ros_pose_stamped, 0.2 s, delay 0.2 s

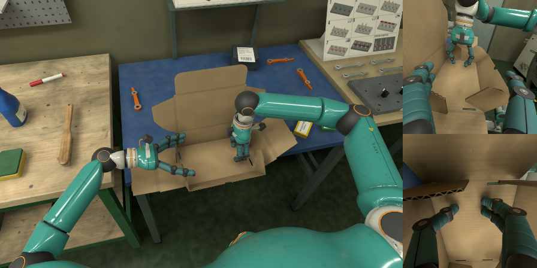R 497 -79 869, 0 0 -100, -100 -3 0, 40, tips 0 -29 145, 12 28 146, -12 28 146. L 462 110 956, -2 -99 -17, -99 0 13, 126, tips 0 75 145, 12 -74 146, -12 -74 146. Base. Camera 23 181 1608, 60 -17 -78, -23 -97 3
right_pose: {position: {x: 0.4967, y: -0.0791, z: 0.8694}, orientation: {x: 0.718, y: -0.696, z: -0.001, w: 0.000}}
right_gripper: {position: 0.0399}
right_thumb: {thumb_x: 0.0000, thumb_y: -0.0290, thumb_z: 0.1452}
right_index: {index_x: 0.0115, index_y: 0.0279, index_z: 0.1465}
right_middle: {middle_x: -0.0115, middle_y: 0.0280, middle_z: 0.1465}
left_pose: {position: {x: 0.4617, y: 0.1103, z: 0.9558}, orientation: {x: 0.570, y: -0.509, z: 0.422, w: 0.488}}
left_gripper: {position: 0.1261}
left_thumb: {thumb_x: 0.0000, thumb_y: 0.0747, thumb_z: 0.1452}
left_index: {index_x: 0.0115, index_y: -0.0736, index_z: 0.1464}
left_middle: {middle_x: -0.0115, middle_y: -0.0741, middle_z: 0.1464}
base: {forward: 0.0000, left: 0.0000, turn_left: 0.000}

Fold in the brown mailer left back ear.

right_pose: {position: {x: 0.4971, y: -0.0800, z: 0.8566}, orientation: {x: 0.716, y: -0.698, z: 0.003, w: -0.004}}
right_gripper: {position: 0.0431}
right_thumb: {thumb_x: 0.0000, thumb_y: -0.0295, thumb_z: 0.1453}
right_index: {index_x: 0.0115, index_y: 0.0315, index_z: 0.1486}
right_middle: {middle_x: -0.0115, middle_y: 0.0289, middle_z: 0.1477}
left_pose: {position: {x: 0.4573, y: 0.1103, z: 0.9396}, orientation: {x: 0.535, y: -0.547, z: 0.465, w: 0.444}}
left_thumb: {thumb_x: 0.0000, thumb_y: 0.0753, thumb_z: 0.1449}
left_index: {index_x: 0.0115, index_y: -0.0730, index_z: 0.1464}
left_middle: {middle_x: -0.0115, middle_y: -0.0726, middle_z: 0.1473}
base: {forward: 0.0002, left: 0.0000, turn_left: 0.000}
